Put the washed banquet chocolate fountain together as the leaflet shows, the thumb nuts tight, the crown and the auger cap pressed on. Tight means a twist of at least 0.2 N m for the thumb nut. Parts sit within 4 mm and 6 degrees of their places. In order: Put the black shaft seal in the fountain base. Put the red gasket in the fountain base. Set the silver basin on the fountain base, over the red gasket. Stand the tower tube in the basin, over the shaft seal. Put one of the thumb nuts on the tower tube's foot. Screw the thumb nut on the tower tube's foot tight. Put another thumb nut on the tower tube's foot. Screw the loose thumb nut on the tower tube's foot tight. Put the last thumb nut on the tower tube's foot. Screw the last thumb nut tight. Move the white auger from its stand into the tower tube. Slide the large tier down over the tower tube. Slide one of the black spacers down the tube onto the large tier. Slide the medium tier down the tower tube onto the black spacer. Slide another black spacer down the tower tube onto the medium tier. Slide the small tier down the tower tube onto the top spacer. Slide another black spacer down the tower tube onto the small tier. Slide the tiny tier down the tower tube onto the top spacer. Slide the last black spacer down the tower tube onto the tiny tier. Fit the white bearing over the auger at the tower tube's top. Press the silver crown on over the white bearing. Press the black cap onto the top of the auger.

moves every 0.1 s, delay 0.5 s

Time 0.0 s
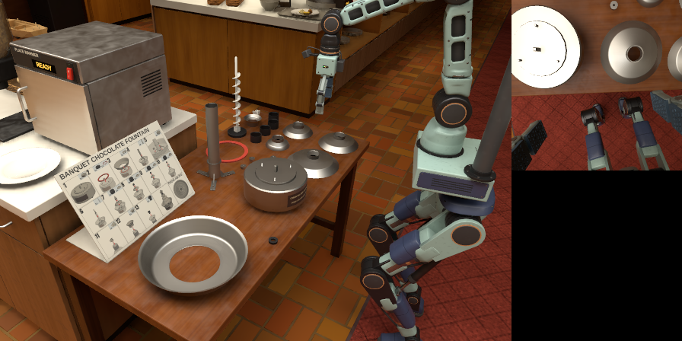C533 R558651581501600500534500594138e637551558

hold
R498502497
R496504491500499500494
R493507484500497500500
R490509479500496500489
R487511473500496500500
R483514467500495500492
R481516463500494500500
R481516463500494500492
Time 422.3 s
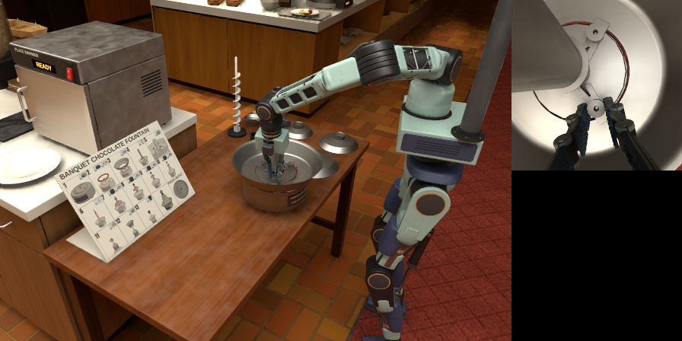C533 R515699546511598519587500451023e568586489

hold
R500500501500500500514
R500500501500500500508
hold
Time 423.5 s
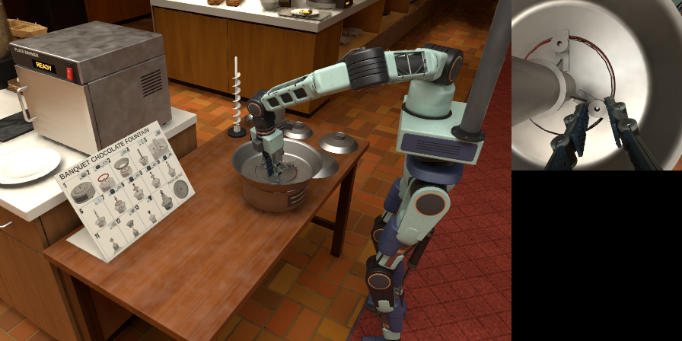C533 R515699547517598513562500421031e565589491

R501500499500475500500e509494492
R501500499500469500500
R502500499500467500500
R501499499500467500500e510486494
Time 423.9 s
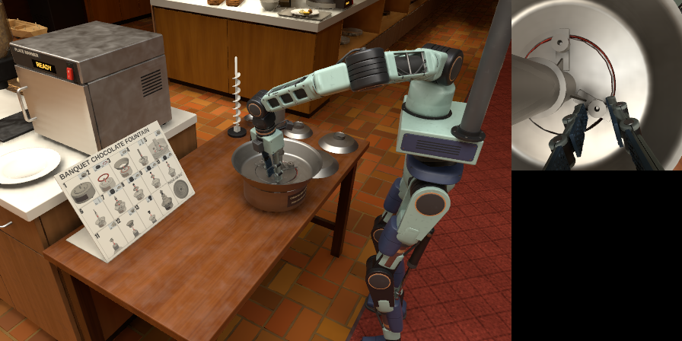C533 R515699546516598514566500425031e566588491

R502500500500466500500
R501500499500466500500
R501500500500466500500
R502500501500466500500e502478508
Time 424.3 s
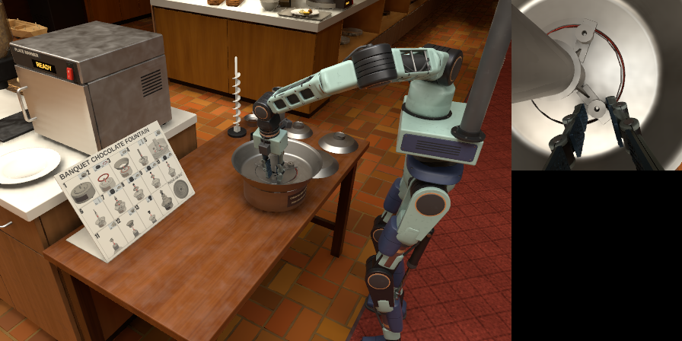C533 R515699546509598520591500459031e570584488

R502500501500466500500
R501500500500468500500
R501500501500473500500
R501500501500479500500
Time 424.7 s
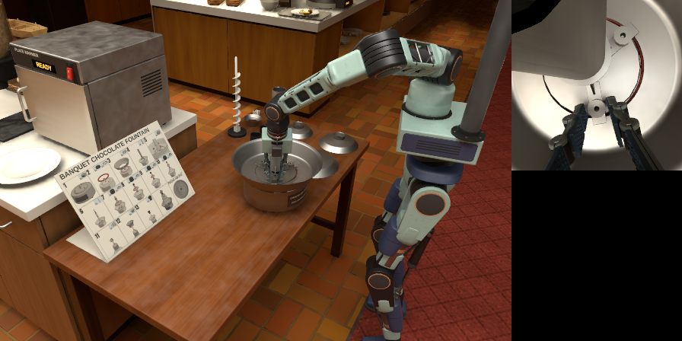C533 R515699545498598521600500510031e572576489

R501499500500489500500
hold
hold
hold
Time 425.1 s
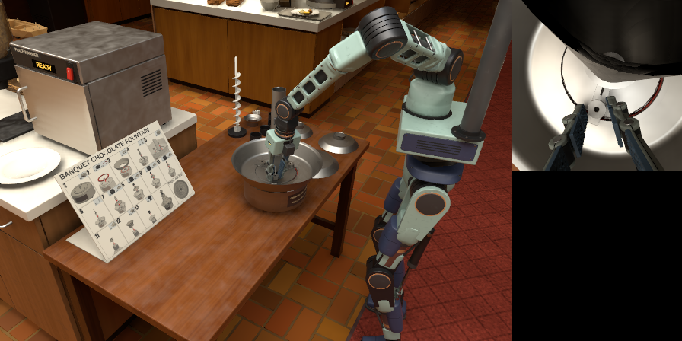C533 R516699545488598518584500554031e571565496

R500501500500500500485
hold
R500500500
hold
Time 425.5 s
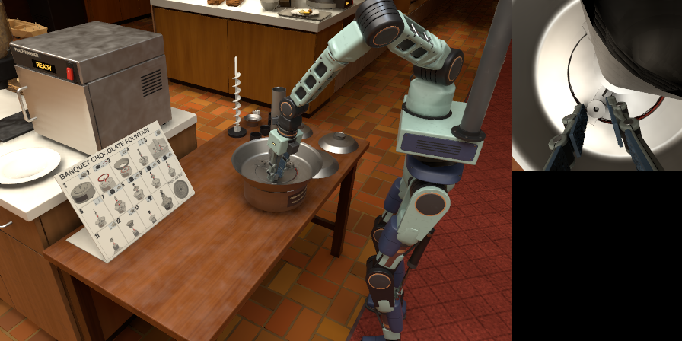C533 R517699545486598517579500562031e570562499

hold
hold
R499500500500508500504
R499500500500517500500
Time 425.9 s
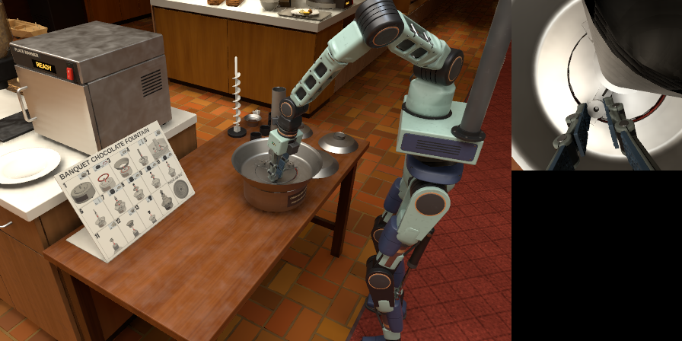C533 R517699545486598517579500562022e570562499

R499500500500525500500
R499500499500530500500e507527477
R498500499500533501500
R498500500501534501500
R498500500501534501500
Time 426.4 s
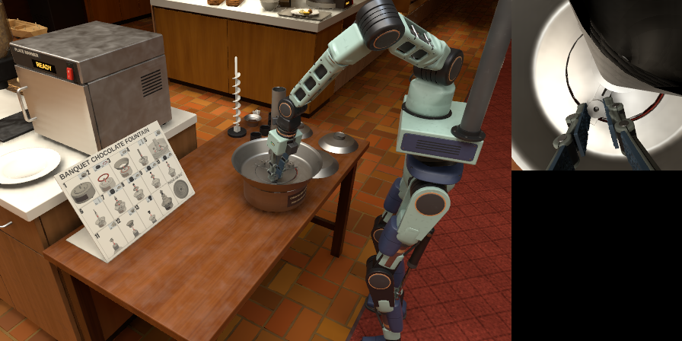C533 R516699545489598518586500552022e571566496

R498500500500534501500
R498500501500534501500e494518499
R498500501500534501500
R498500501501534501500
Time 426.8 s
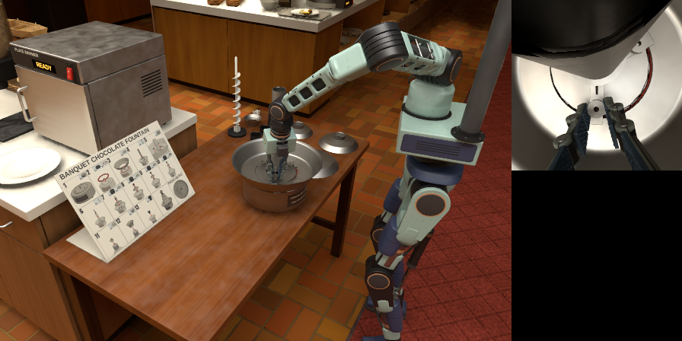C533 R515699545499598521600499506023e572577488

R498500501501533501500
R499500501501527501500e493510505
R499500501500520501500
R499500500500511501500
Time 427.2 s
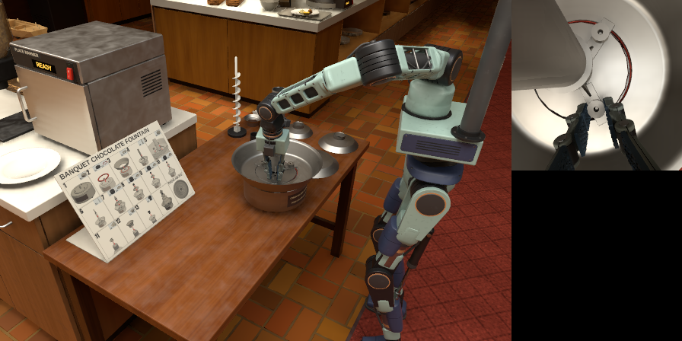C533 R515699546510598519590499456023e569585488

hold
hold
R499500500501500501515
R499500500501500501508
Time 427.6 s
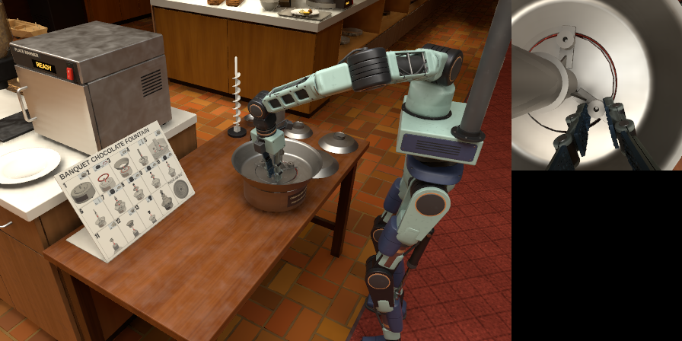C533 R515699546517598514565500424023e566589491

R499500500500500500500
hold
R501501500500498500500
R501500500500492500500
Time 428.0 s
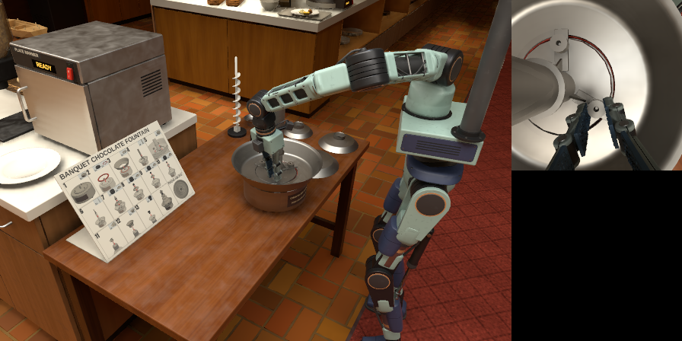C533 R515699546517598513562500421023e566589491

R501500499500484500500
R501500499500476500500e509494491
R501500499500469500500
R501500500500467500500
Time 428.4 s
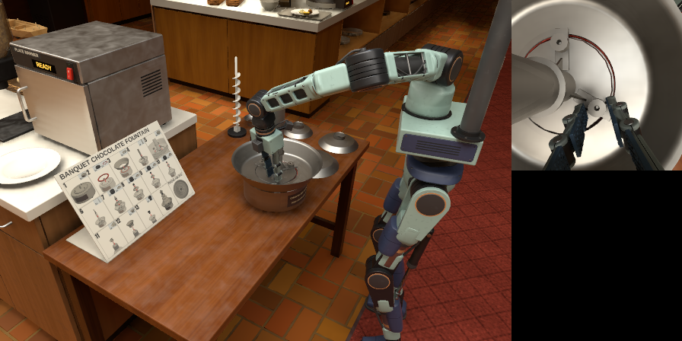C533 R514699546517598514563500422031e566589491

R502500499500466500500e511486495
R502499499500466500500
R502499499500466500500
R501499501500466500500e504479504
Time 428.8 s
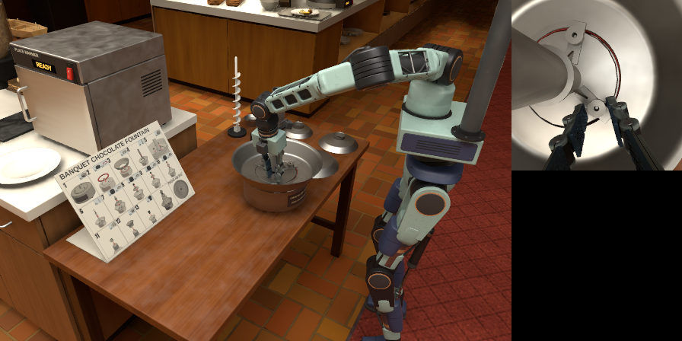C533 R515699546511598518585500448031e569586488

R502500501500466500500
R502500500500467500500
R501500501500467500500
R501500501500472500500
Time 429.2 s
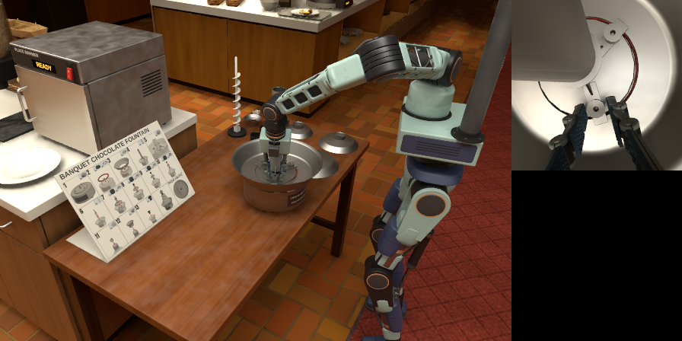C533 R515699545500598521600500497031e572578487

R501500500500480500500e496484516
R500499500500489500500
hold
R500500500
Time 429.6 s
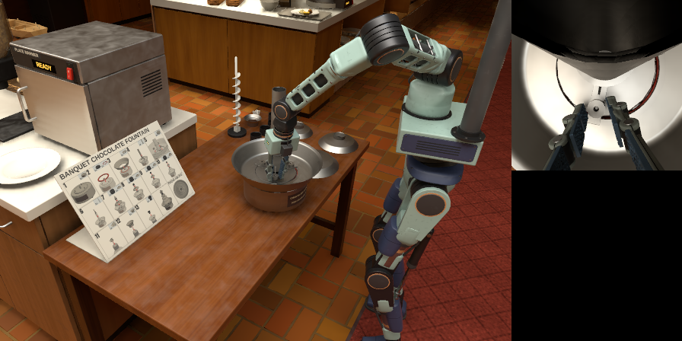C533 R516699545490598519589501546031e572568494

hold
R500500500500500500485
hold
hold
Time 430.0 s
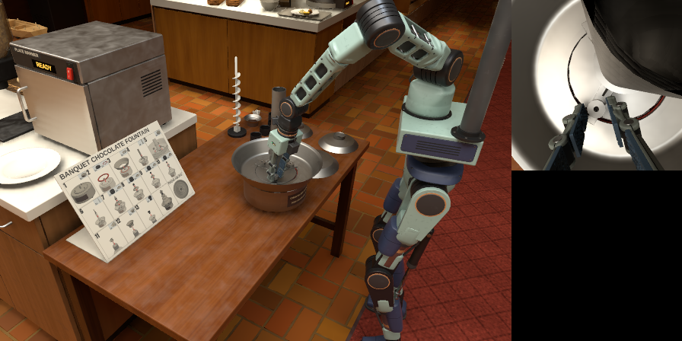C533 R516699545486598516578501562031e571563499

hold
hold
hold
R500500500500508500504
R500500500500517500500
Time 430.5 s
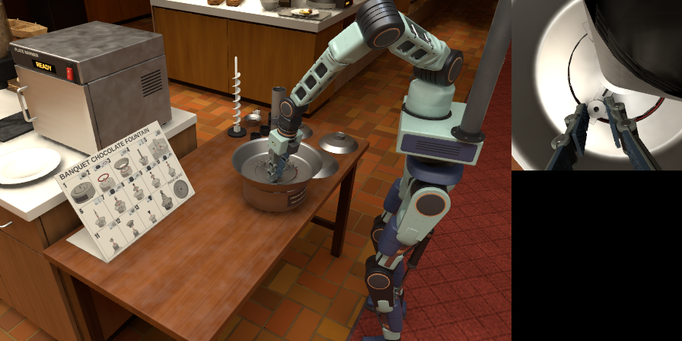C533 R517699545486598516578501562023e571563499

R499500500500525500500
R499500500500531500500
R498500500501533500500
R498500500501534501500e501527485
R498501500500534501500
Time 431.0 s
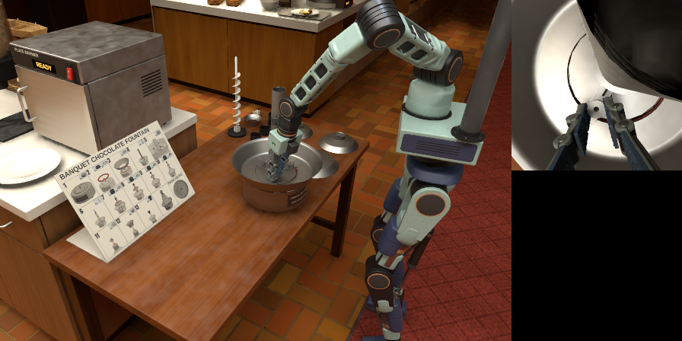C533 R516699545488598517583501555022e571566495

R498501500500534501500
R498501500501534501500
R498501500501534501500e494517501
R498500501500533501500
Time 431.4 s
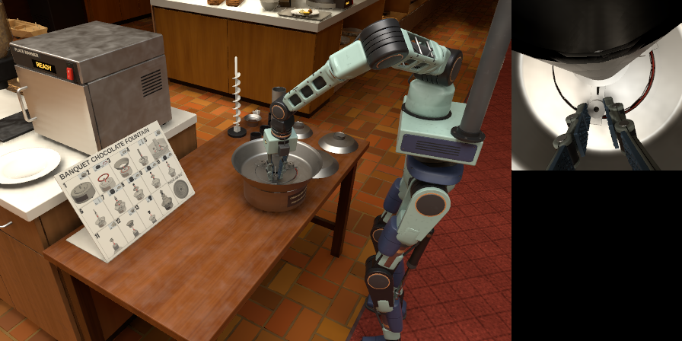C533 R516699545498598521599499512023e572577488

R498500501500533501500
R499500501500527501500e493510505
R499500501500520501500
R499500500501511501500
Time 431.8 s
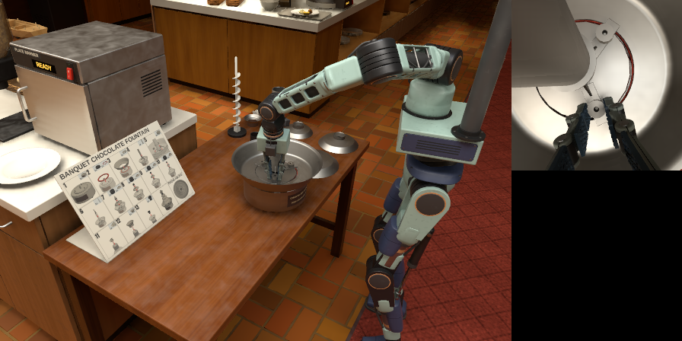C533 R515699546509598520592499462023e569585488

hold
hold
R499500500500500501515
R499500500500500500508
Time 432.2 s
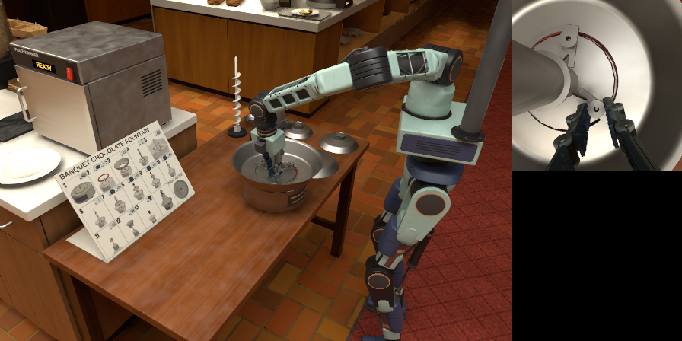C533 R515699546516598514567500426023e566589490

R500500500500500500500
hold
R500500500500499500500
R500500500500492500500
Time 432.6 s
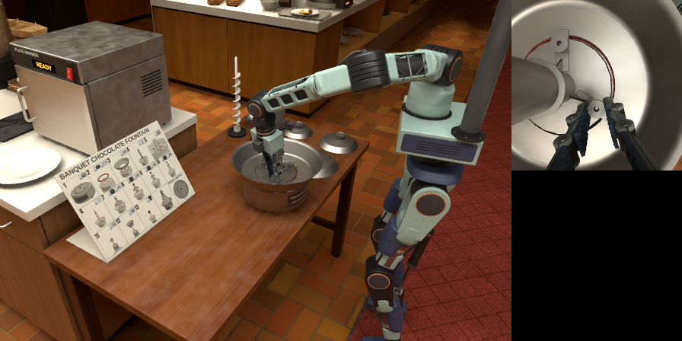C533 R515699546517598514562500422023e566590490

R501501500500484500500
R502500499500476500500
R501500499500469500500e511490491
R501500499500466500500
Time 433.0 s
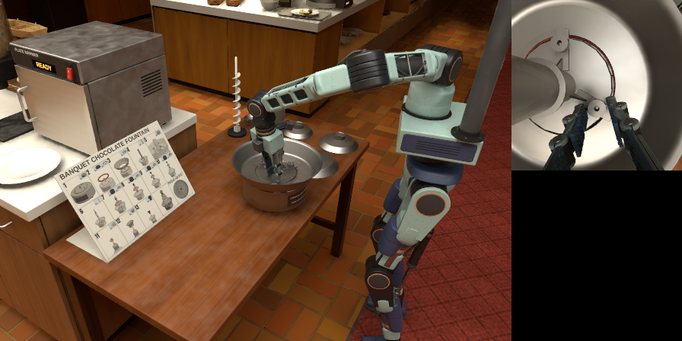C533 R515699546517598514562500422031e566589490

R502500499500466500500
R501499500500466500500e509484497
R501500499500466500500
R502500500500466500500
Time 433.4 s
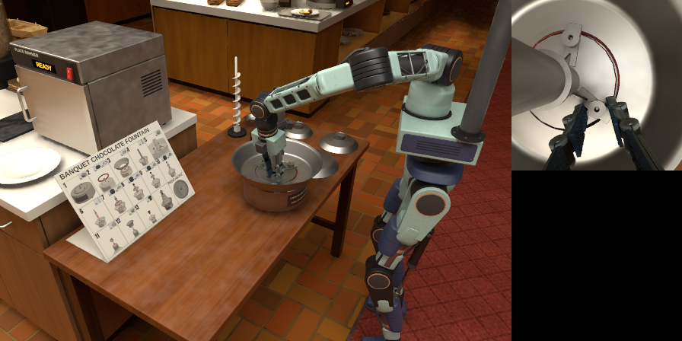C533 R515699546512598518581500442031e569586488

R502500500500466500500
R502500501500466500500e499476513
R502499501500467500500
R501499501500473500500
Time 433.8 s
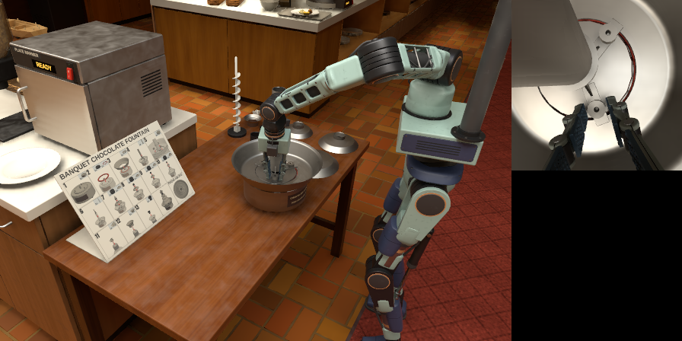C533 R515699545502598521600500490031e572579487

R500500500500480500500
R500500500500489500500
hold
hold
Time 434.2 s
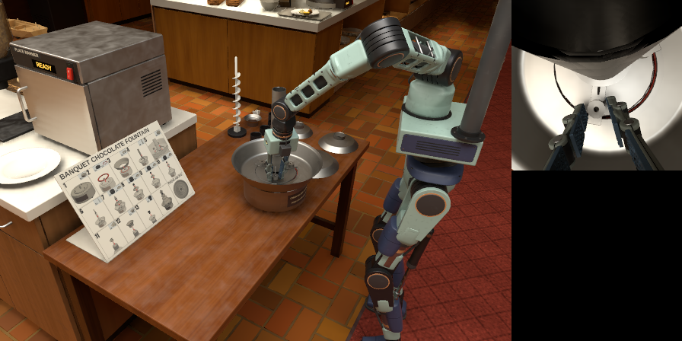C533 R516699545491598519591501540031e572568493

hold
R500500500500500500485
hold
hold
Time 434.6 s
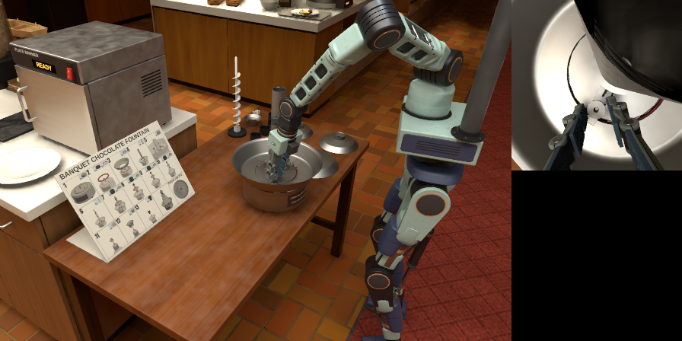C533 R517699545486598516578501562031e571563498

hold
hold
hold
R500500500500500500504
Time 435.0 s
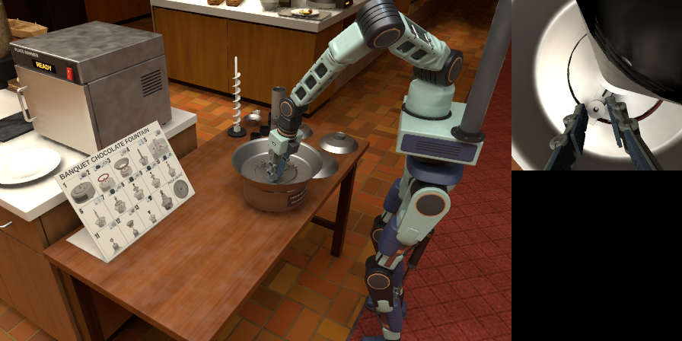C533 R517699545486598516578501562023e571563498

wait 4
R500500500500508500500
R500501500500517500500
R499501499500525500500
R499501499500530500500e506528476
R499501499500533500500
R498501499501534500500
R498501500501535500500
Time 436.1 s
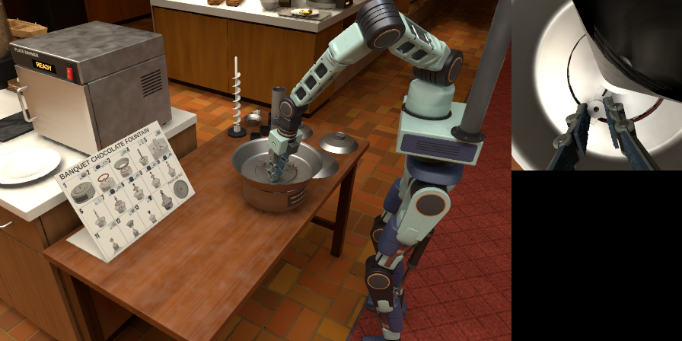C533 R516699545488598517583501555023e571566495

R498501500500534501500
R498501500500534501500e494518500
R498501500500534501500
R498501501500534501500
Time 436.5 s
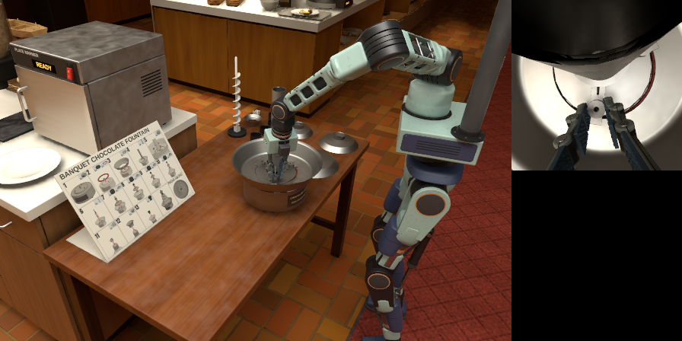C533 R516699545497598521599500513023e573578487

R498501501500532501500
R498500501501527501500e493510505
R499500501501520501500
R499500501500511501500
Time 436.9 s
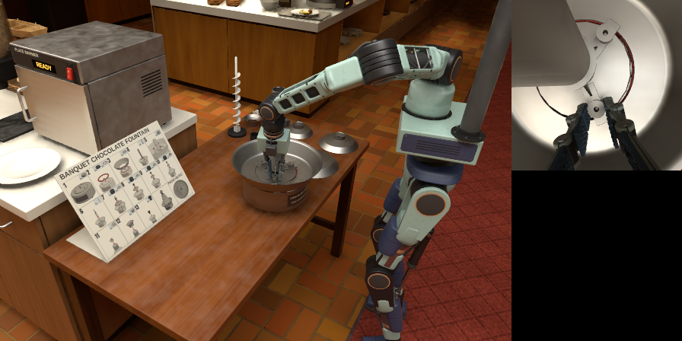C533 R515699546509598520592499462023e570586487

R499500500500504501500
hold
hold
R499500500500499500514
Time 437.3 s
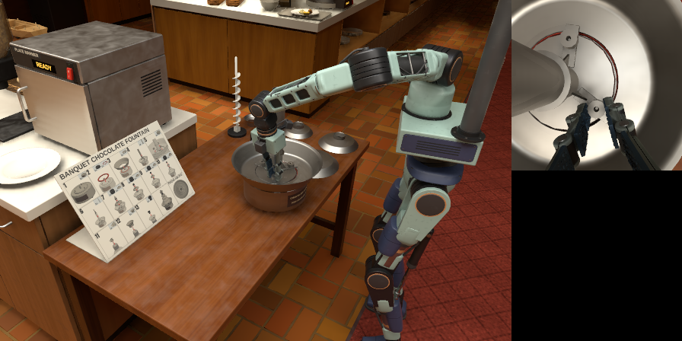C533 R515699546517598515567500426023e566589490

R499500500500499500508
hold
hold
R501500500500499500500
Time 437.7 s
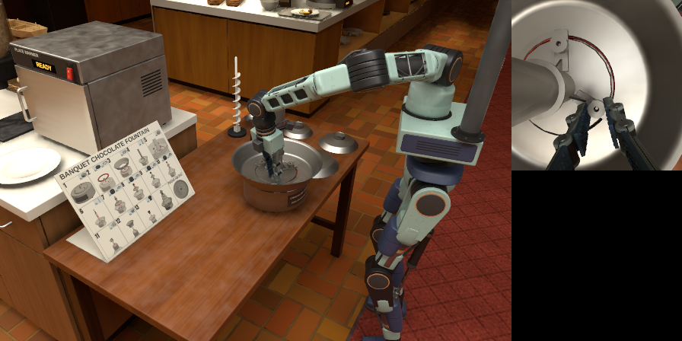C533 R515699546517598513562500421023e566589491

R501501500500492500500
R501501499500484500500
R501500499500475500500e509495491
R500499499500469501500
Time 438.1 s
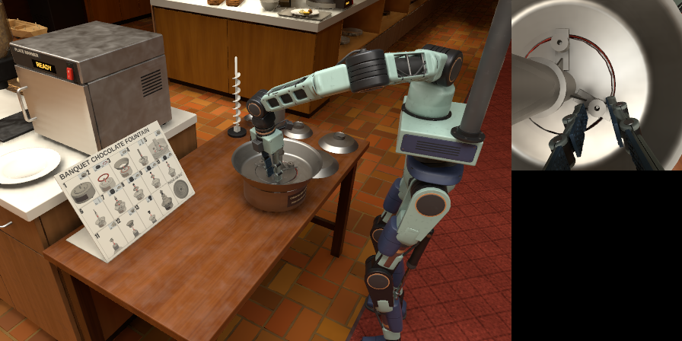C533 R514699546517598513562500422031e566589491

R501500499500467501500
R502500499501467500500
R502500500501466500500e509486496
R501500499500466500500
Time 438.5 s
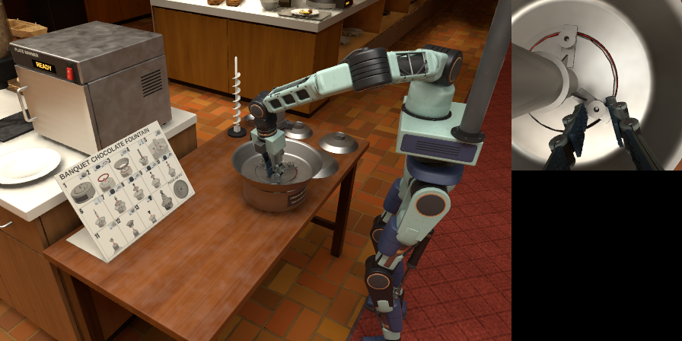C533 R515699546513598517578500438031e568588489

R501500500500467500500
R502500500500466500500
R502500501500466500500e499476513
R502500501500467499500
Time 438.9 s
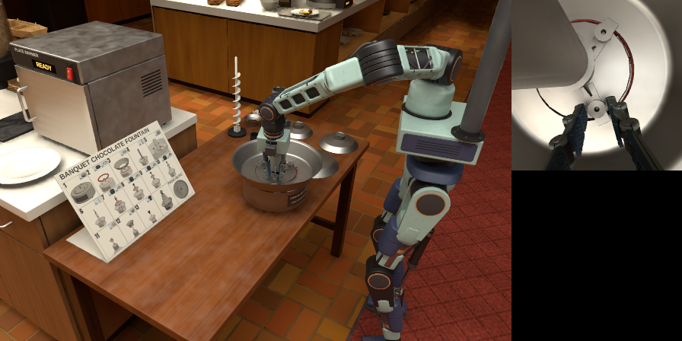C533 R515699545503598521599501484031e572581486

R502500501500472499500
R501499500500479500500
R500499500500489500500
R500500500500497500500
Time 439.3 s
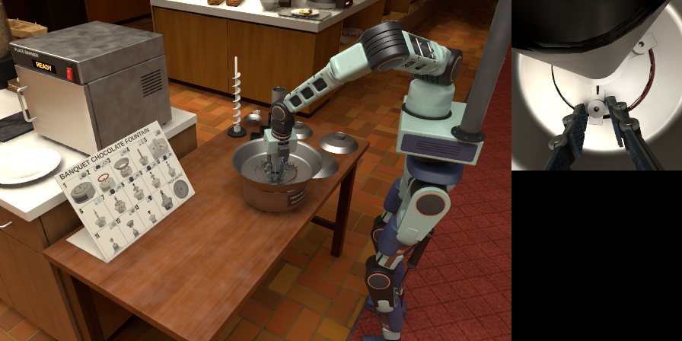C533 R516699545492598520594501534031e573571490

hold
hold
R500500500500500500485
hold
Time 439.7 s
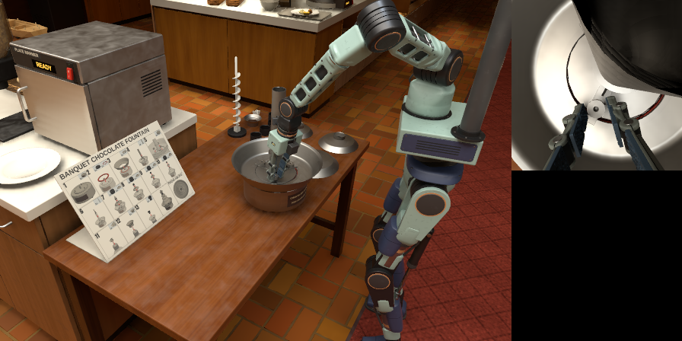C533 R517699545486598517579501562031e571564497

hold
hold
hold
hold
R500500500500508500500
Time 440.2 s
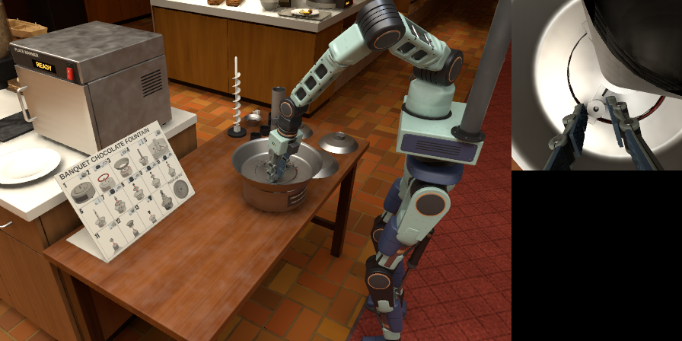C533 R517699545486598517578501562024e571564498

R499500500500517500504
R499500500500525500500
R499500500500531500500e506527478
R499500500500533500500
R498500500501533501500
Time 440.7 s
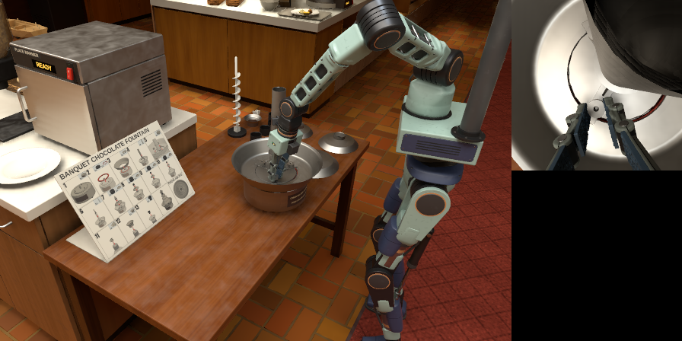C533 R517699545487598517581501558022e571565496

R498500500501534501500
R498500500501534501500
R498500501500534501500e494518499
R499500501500534501500
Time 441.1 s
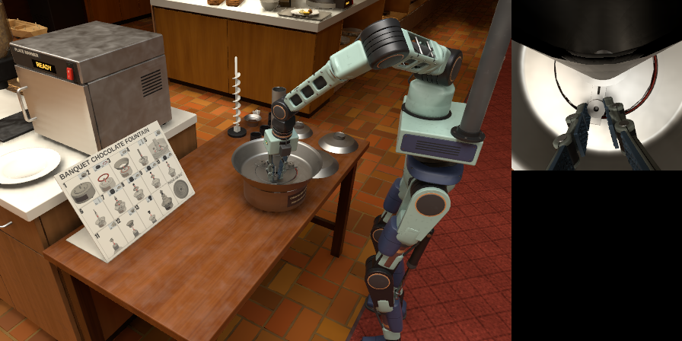C533 R516699545497598520598500519023e573575488

R499500501501534501500
R499500501501532501500
R499500501500527501500e492510506
R499500501500520501500
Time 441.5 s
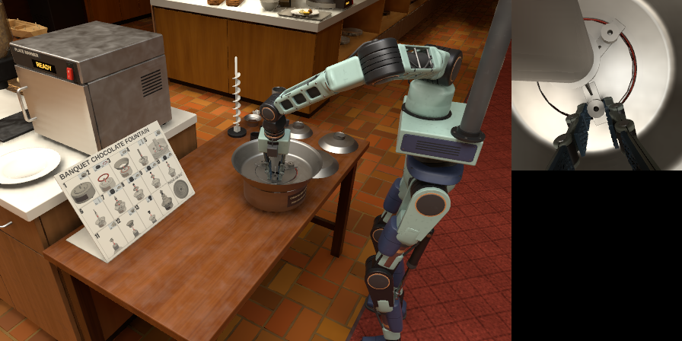C533 R515699545507598520595499468023e571584487

R499500501501511501500
hold
hold
R500500500500500500514
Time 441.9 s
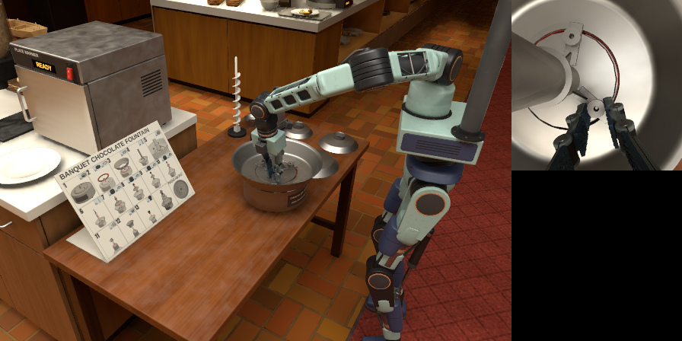C533 R515699546516598515570500428023e567589490

R500500500500500500508
hold
R500500500
R500500500500499500500
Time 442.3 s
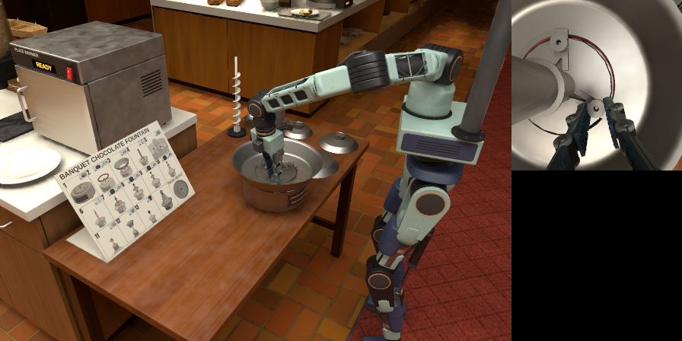C533 R515699546517598514562500422023e566590490

R500500500500492500500
R501500499500484500500
R501500499500476500500
R501500499500469500500e511492491
